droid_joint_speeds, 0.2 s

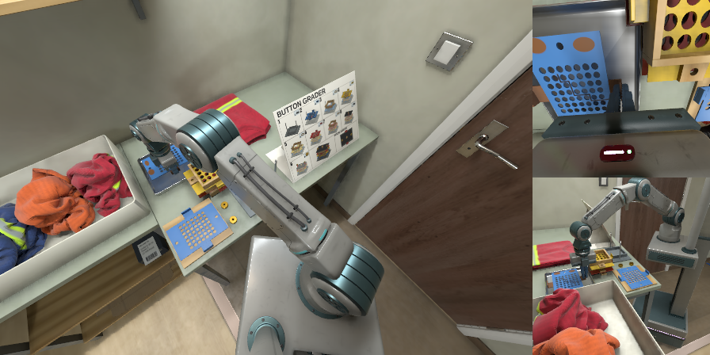R joints -57 59 2 62 -2 60 106, 407 567 51, 0 0 -100, -72 -69 0, 3. Torso joints 505. Base. Head 6 57. Camera -7 158 703, 54 5 -84, 10 -100 0

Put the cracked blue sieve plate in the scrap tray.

[0.00, 0.01, 0.00, -0.03, 0.00, 0.02, 0.00, 1.00, 0.000, 0.000, 0.000, 0.00, 0.00, 0.00]
